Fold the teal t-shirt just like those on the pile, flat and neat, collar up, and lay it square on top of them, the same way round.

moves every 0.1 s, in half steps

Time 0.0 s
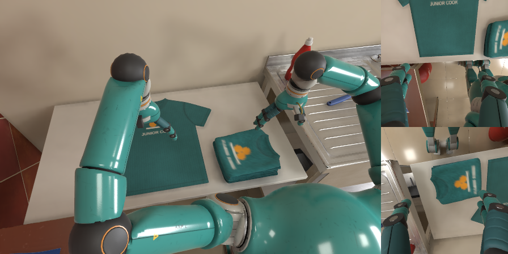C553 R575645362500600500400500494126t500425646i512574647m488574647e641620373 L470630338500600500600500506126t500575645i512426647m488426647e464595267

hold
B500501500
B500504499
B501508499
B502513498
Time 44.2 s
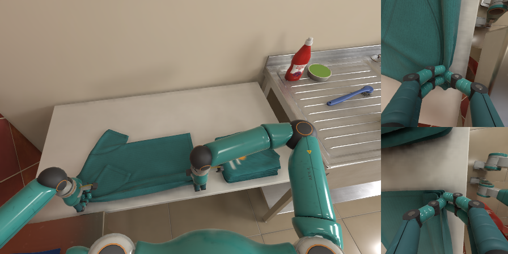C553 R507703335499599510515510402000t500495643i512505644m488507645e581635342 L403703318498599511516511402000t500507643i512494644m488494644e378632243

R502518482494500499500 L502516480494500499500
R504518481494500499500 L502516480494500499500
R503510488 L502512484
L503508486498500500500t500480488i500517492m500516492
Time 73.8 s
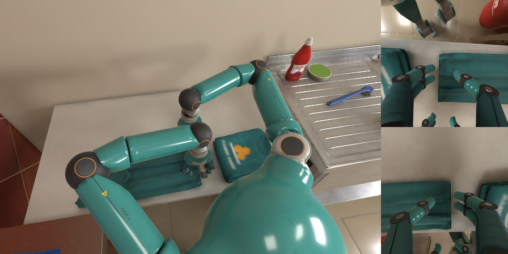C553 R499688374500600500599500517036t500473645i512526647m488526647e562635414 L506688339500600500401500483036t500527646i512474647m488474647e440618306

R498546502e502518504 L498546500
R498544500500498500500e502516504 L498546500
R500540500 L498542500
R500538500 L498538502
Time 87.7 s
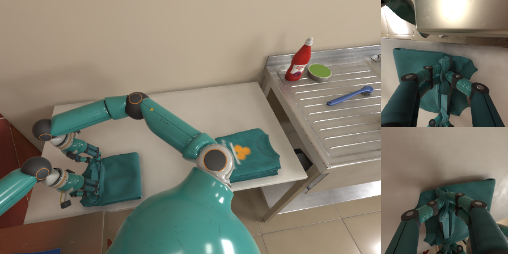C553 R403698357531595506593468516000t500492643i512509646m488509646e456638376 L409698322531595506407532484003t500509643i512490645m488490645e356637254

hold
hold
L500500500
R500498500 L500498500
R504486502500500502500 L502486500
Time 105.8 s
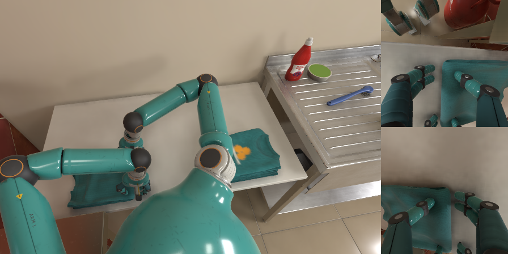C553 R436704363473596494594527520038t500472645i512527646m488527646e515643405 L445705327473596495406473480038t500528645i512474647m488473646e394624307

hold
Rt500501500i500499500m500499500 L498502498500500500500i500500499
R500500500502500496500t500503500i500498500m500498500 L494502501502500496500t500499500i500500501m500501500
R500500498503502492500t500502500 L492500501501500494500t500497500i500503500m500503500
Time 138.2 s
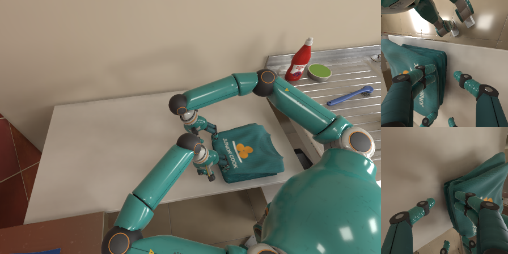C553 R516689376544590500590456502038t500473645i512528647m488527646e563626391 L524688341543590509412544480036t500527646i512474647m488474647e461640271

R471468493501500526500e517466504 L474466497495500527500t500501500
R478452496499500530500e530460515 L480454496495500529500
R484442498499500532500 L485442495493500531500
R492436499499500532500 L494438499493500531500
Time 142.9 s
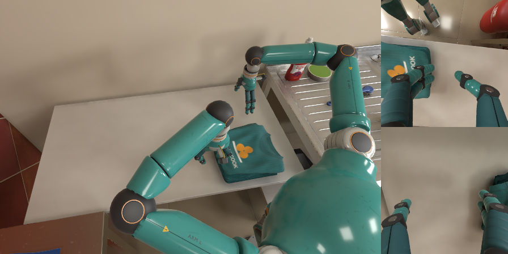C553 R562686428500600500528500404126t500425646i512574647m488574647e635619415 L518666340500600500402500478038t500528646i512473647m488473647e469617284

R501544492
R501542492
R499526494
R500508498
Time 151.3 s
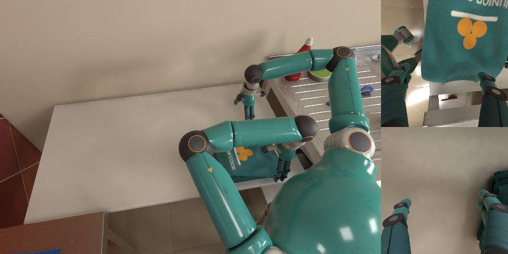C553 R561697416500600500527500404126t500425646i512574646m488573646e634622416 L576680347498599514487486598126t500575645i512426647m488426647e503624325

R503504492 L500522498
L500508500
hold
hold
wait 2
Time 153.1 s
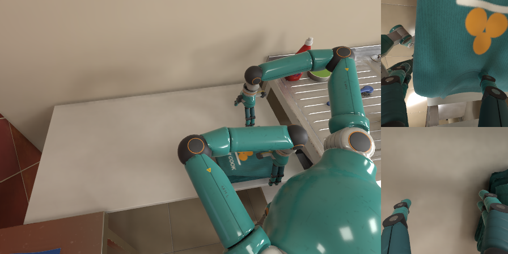C553 R562697415501600500528500404126t500425646i512574646m488573646e634622416 L575691348498599514487486598126t500575645i512426647m488426647e502631327

L497502512
L497500514
L498500516
L498502518498500500500
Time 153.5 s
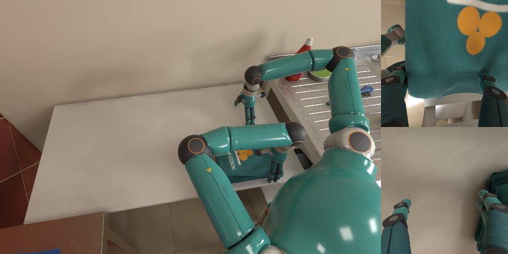C553 R562697415501600500528500404126t500425646i512574646m488573646e634621416 L574691352498599514487486598126t500575645i512426647m488426647e503631327

L496500519
L496498517
L498498516
L500500516
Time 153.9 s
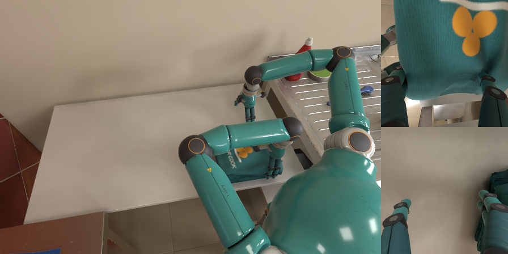C553 R562697415501600500528500404126t500425646i512574646m488573646e634622416 L574691356498599513487487598126t500575645i512426647m488426647e503632327

L500498516
L497498514
L497498508
L498500504
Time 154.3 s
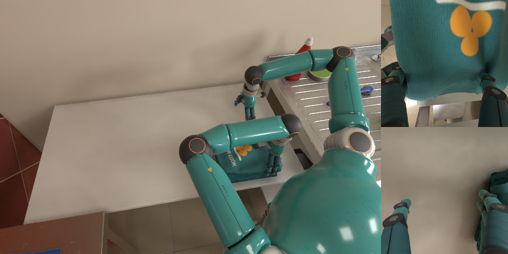C553 R562697415501600500528500404126t500425646i512574646m488573646e634622416 L573690358498599513487487598126t500575645i512425646m488425646e503632327

hold
Li500502500m500501500
hold
R502500498 L500500502502500500500
L501500506i500502501
R500498498 L501498508502500500500
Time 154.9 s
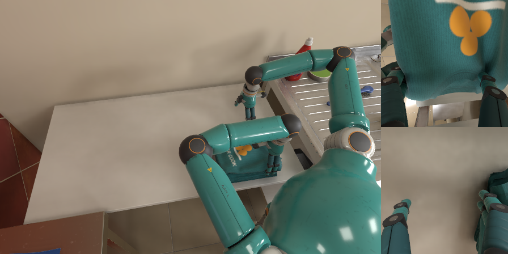C553 R562697415501600500528500404126t500425646i512574646m488573646e634622416 L573690358498599514486486598126t500575645i512426646m488426646e503632327

R500498496 L501498510m500501501
R501500494500502502500 L499500510502500500500
L499500508504500500500
R502500498m500501500 L499500508
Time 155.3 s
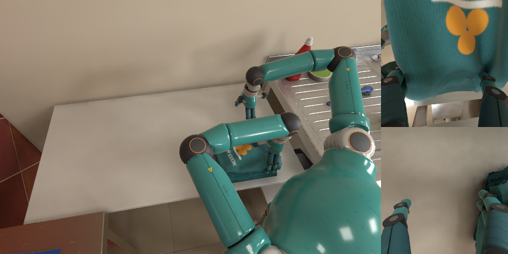C553 R562697414500600500527500404126t500425646i512574646m488573646e635621416 L573690360499599515486485598126t500575645i512424646m488424646e503632327

R500500498 L499500508i500504502
R500500498i500501500 Lm500503501
L500500504i500506503m500504501
Ri500503499 Li500507503
Rm500503499 Li500507503m500505502
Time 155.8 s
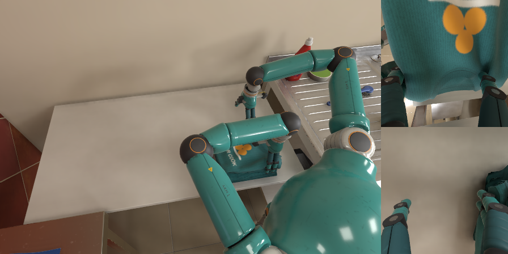C553 R562697414500600500527500404126t500425646i512572648m488572647e635621416 L573690361499599515487485598126t500575645i512424646m488425646e504632327

Rm500504499 Li500507503
Ri500504498 Li500508503m500505502
Ri500505498m500504499
Rm500505498 Li500508503m500505502
Ri500505498 Li500508503m500505502
Ri500505498 Li500509503
Lm500505502
Ri500506498
Rm500505498 Lm500505502
L498500504504500502500i500509503
Ri500506497m500505497 L498498504506500501500
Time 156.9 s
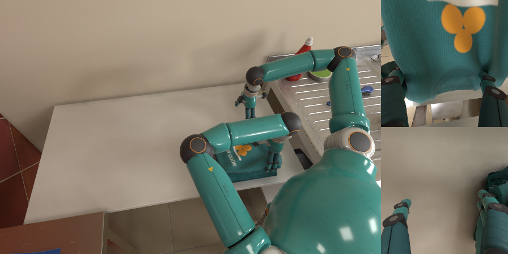C553 R562697414500600501527501404126t500425646i512573647m488574647e635621416 L574690361498599516487484598126t500575645i512425646m488426647e504631327

L496496502508500501500
L496496502510500501500
Rm500506497 L496496502510500501500i500510503m500505502
L498496500510500503500
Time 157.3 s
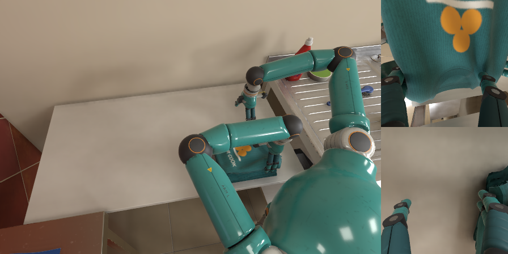C553 R562697414500600501527501404126t500425646i512573647m488573647e635621416 L573689361498598521487479597126t500575645i512425646m488426647e503630327

L498496498510500503500m500506502
Ri500507497 L498494498512500503500
Rm500506498 L499494494510502503500
L500496484506500501500m500504501
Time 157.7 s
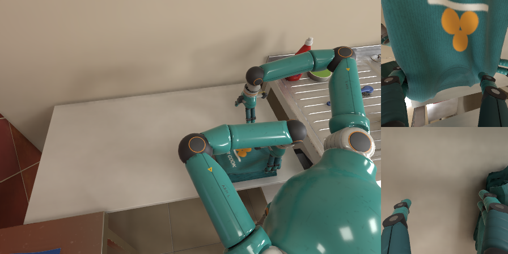C553 R562697414500600500527500404126t500425646i512576646m488576646e635621416 L573688358496596528487472595126t500575645i512429647m488429648e503628326

Rm500506498 L504496476
L503494474i500505502
Ri500502499m500502499 L504492476i500502501m500497499
Rm500501500 L502486482498502500500i500495499m500496499
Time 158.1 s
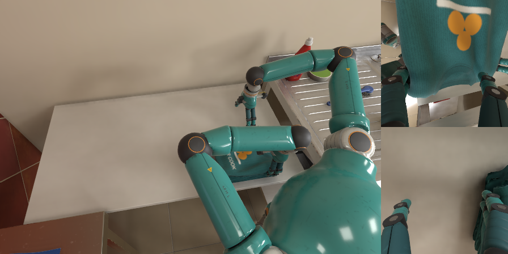C553 R562697414500600500527500404126t500425646i512579645m488578645e635621416 L574686354496596528487471595126t500575645i512433649m488429647e503627326

Ri500499500m500499500 L501482488i500493498m500496499
Ri500498501m500498501 L501478492498500498500i500494498
Ri500497501m500497501 L499476494
Ri500497501m500497501 L500474496496500500500i500498499e501476494
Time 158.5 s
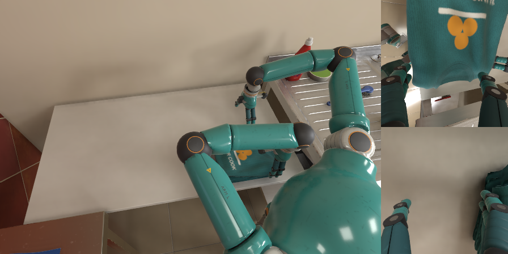C553 R562697414500600500527500404126t500425646i512576646m488576646e635621416 L574681352497596527488473595126t500575645i512427647m488426647e502625325

Ri500497501 L500472498e506478495
L502472498498500500500e502484496
L500476498
L500476498498500500500
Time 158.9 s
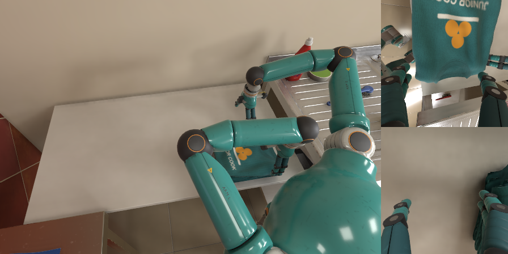C553 R562697414500600500527500404126t500425646i512574646m488574646e635621416 L574675351497597525488474596126t500575645i512426647m488426647e503621324

L502480498
L502488500
hold
hold
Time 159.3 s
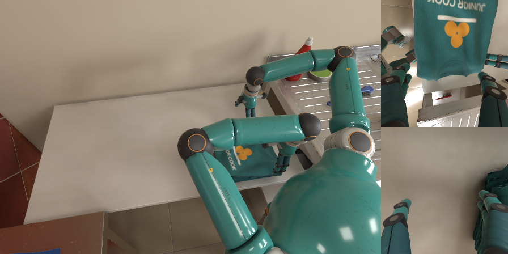C553 R562697414500600500527500404126t500425646i512574646m488574646e635621416 L574673351497597525488475596126t500575645i512426647m488426647e503619323

R496500504 L494506497
R493500511 L487510493
R493498513 L483512492
R493496513 L483512492
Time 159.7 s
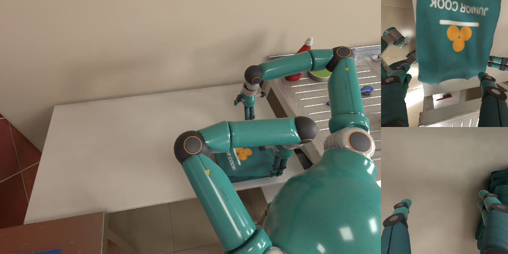C553 R561696416500600500527500404126t500425646i512574646m488574646e634622416 L571675350497597525488475596126t500575645i512426647m488426647e501620323

R495496515 L483510492
R495496515 L485512491500498500500
R495496515 L485514491
R495496515 L487514491
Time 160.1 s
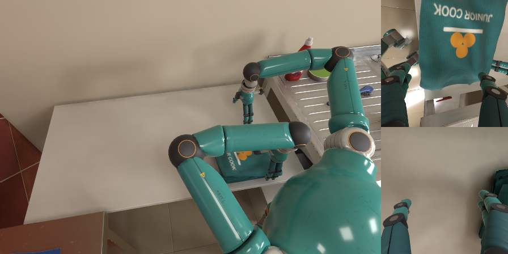C553 R560695419500600500527500404126t500425646i512574646m488574646e633622416 L568678348497597525487475596126t500575645i512426647m488426647e497622321

R497494514 L489514493502500500500
R499492514500500498500 L492514497
R499490514e498492498 L494516499
R499488512e500488496 L496518498
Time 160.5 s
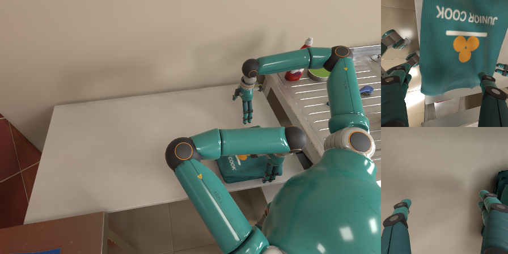C553 R560693422500600500527500404126t500425646i512574646m488574646e632621416 L566681347497597526487474596126t500575645i512426647m488426647e495624320

R505484512 L498520500
R511480511 L500522502
R513476513 L502522502
R515474513 L500522502
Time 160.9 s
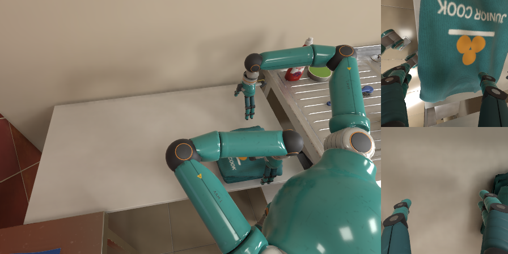C553 R562689425500600500527500404126t500425646i512574646m488574646e635620415 L566686347497597526487474596126t500575645i512426647m488426647e495627321

R517474510 L500518502
R517474508 L500514502
R515474509 L500508504
R513476509 L501504506
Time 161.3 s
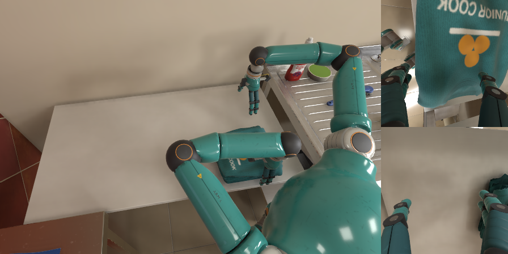C553 R566682427500600500527500404126t500425646i512574646m488574646e639619414 L566689348497597526487474596126t500575645i512426647m488426647e495629322

R509478507 L499502508
R509478505 L497500510
R509480505 L495500513
R509482505 L497500514
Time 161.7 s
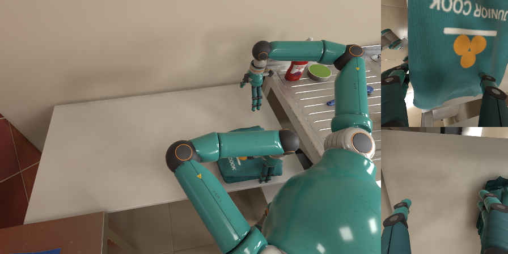C553 R568678428500600500527500404126t500425646i512574646m488574646e641618413 L566689351497597526487474596126t500575645i512426647m488426647e495630322

R509482505 L498500516
R509482505 L498498516
R506482503 L498498516
R506484501 L498498516
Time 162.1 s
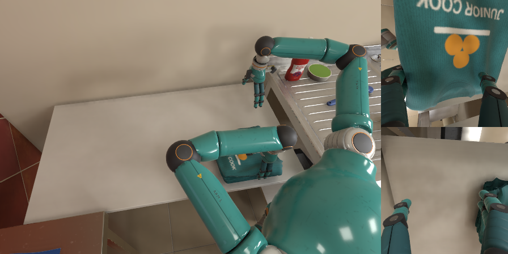C553 R569674429500600500527500404126t500425646i512574646m488574646e642618413 L565689354497597525487474596126t500575645i512426647m488426647e495630322

R508486501 L498500516
R506488501 L498500516
R502494502
L498500504
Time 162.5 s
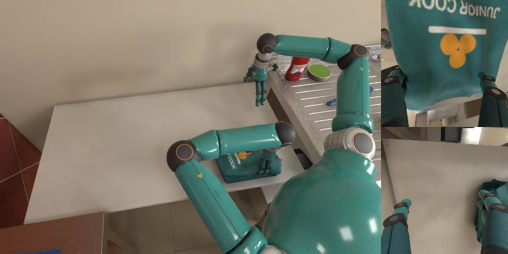C553 R570672429500600500527500404126t500425646i512574646m488574646e643617413 L565689357497597525487474596126t500575645i512425646m488426647e495630322

Li500502501
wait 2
Li500503501
Lm500501500
Li500503501
Li500503501
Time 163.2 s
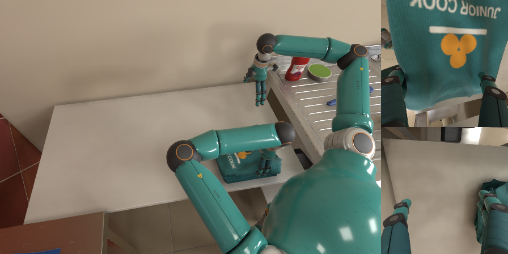C553 R570672429501600500527500404126t500425646i512574646m488574646e643617413 L565689357497597526487474596126t500575645i512426647m488427647e495631322

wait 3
L500500502
L498500504
L499502506
L499502506
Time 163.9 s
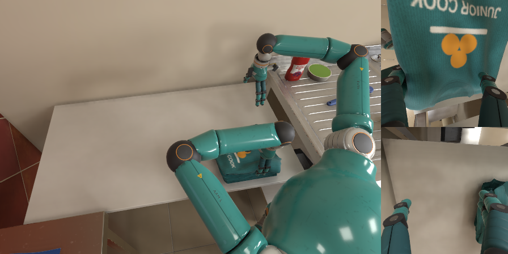C553 R570672429501600500527500404126t500425646i512574646m488574646e643617413 L565689358497597526487474596126t500575645i512426646m488427647e495631322

L501502506
L501502506
hold
hold
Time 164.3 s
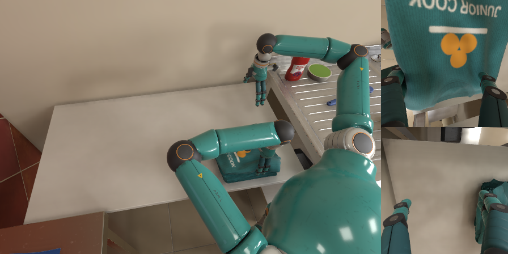C553 R570672429501600500527500404126t500425646i512574646m488574646e643617413 L565689358497597525487475596126t500575645i512425646m488426646e495631322

hold
hold
L498490484i500504502
L497480470
L497476474i500501500
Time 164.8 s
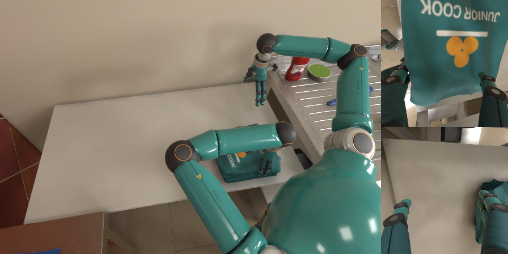C553 R570672429501600500527500404126t500425646i512574646m488574646e643617413 L564686354497597526487474596126t500575645i512428648m488426647e494629321

L497472486i500498499
L487464495496500498500e490474485
L478456498494500499500
L468456499494500499500
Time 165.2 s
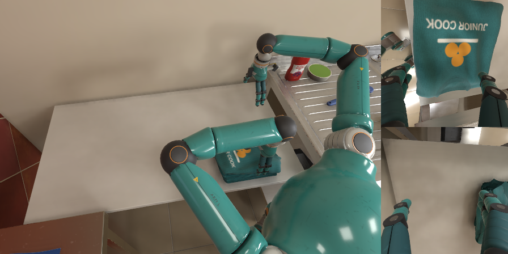C553 R570672429500600500527500404126t500425646i512574646m488574646e643617413 L561677353497597523487477596126t500575645i512427647m488426647e492624318

L460464500494500499500
L454480503492500499500
L450494505492500499500
L447502509492500501500
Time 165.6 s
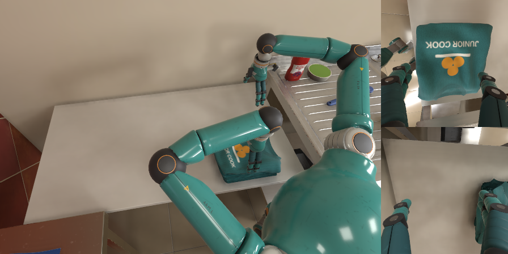C553 R570672429500600500527500404126t500425646i512574646m488574646e643617413 L550674354499598518486482598126t500575645i512427647m488426647e485624312

L441502512494500501500
L437504512492500499500
L433502515492500499500
L435502516494500499500
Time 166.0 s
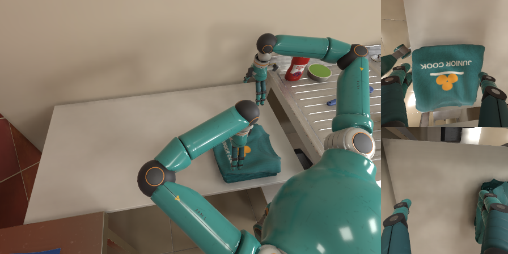C553 R570672429500600500527500404126t500425646i512574646m488574646e643617413 L536674357500599512487488598126t500575645i512427647m488426647e479628306

L437502516494500501500
L441502514494500501500e484500477
L447502511494500501500e486502481
L452506507494500501500e486510485
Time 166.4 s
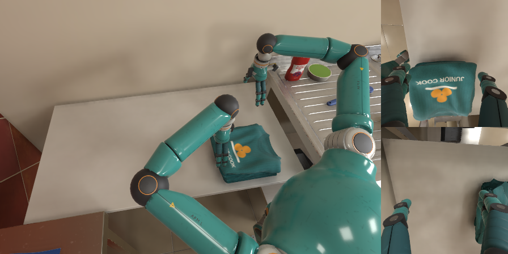C553 R570673429501600500527500404126t500425646i512574646m488574646e643617413 L522675359500600506487494599126t500575645i512427647m488426647e474630300

L458512504494500499500e489510489
L464518504494500499500
L466526503494500501500
L470530503496500500500
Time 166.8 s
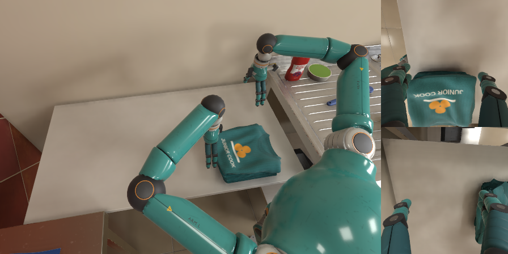C553 R570672429501600500527500404126t500425646i512574646m488574646e643618413 L515680360500600502487498599126t500575645i512427647m488426647e472632299

L474528503496500500500
L484516502
hold
hold
hold
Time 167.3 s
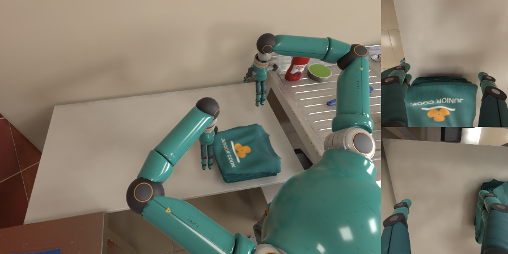C553 R570672429501600500527500404126t500425646i512574646m488574646e643617413 L513683360500600501487499599126t500575645i512427647m488426647e472634298

L500506500
L500512498
L502516498
L502516500
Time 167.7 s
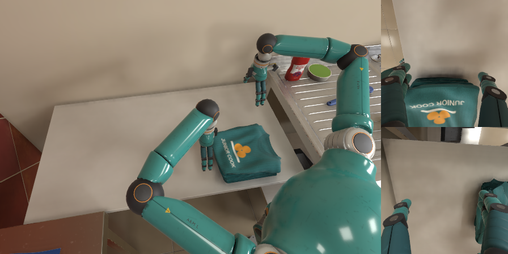C553 R570672429501600500527500404126t500425646i512574646m488574646e643618413 L513685360500600501487499599126t500575645i512427647m488426647e471636298

L502516500500502500500
L504516500
L506518501
L508518501498502500500
